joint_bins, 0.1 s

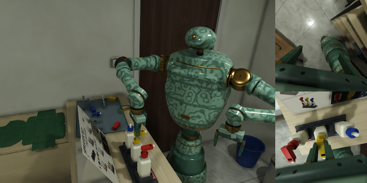R joints 105 23 -109 85 128 -90 121, 510 -113 1060, 0 0 -100, -58 -82 0, 19. L joints 46 74 -61 144 103 -108 101, 270 282 991, 0 0 -100, 0 -100 0, 110. Torso joints 408. Base. Camera 1215 376 1694, -74 -52 -42, -58 82 1

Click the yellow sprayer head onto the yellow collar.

127 128 128 127 127 129 128 0 128 128 128 128 128 128 128 255 128 128 128 128
